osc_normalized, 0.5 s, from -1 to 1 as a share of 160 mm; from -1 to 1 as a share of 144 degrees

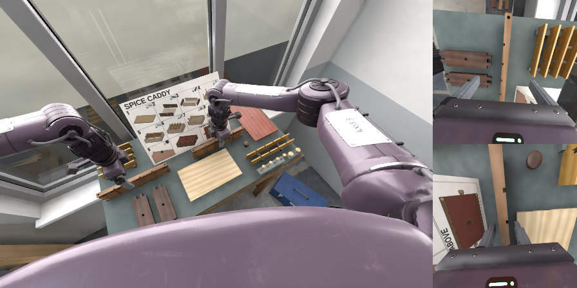R 533 -84 66, 0 0 -100, -94 -35 0, 40. L 394 286 150, 0 -1 -100, 94 33 -1, 110. Base. Camera 125 -9 713, 52 -8 -85, -15 -99 0

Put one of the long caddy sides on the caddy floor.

[0.002, 0.001, 0.025, 0.000, 0.000, 0.000, 1.00, 0.000, 0.000, 0.000, 0.000, 0.000, 0.000, -1.00, 0.000, 0.000, 0.000]
